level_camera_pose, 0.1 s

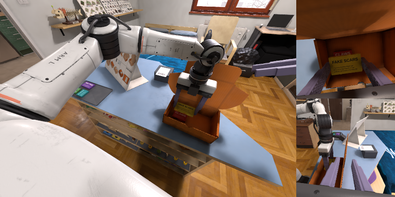R 383 186 316, -83 41 39, 47 11 88, 34. L 177 381 305, -1 100 0, 88 1 -47, 87. Base. Head 28 46. Camera 470, 0 72 69, 100 0 0
R596547329417541539547511588034 L544595326499600500588501453087 B500500500 E500500

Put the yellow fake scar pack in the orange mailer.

L545604326500600500588500452079 E499500
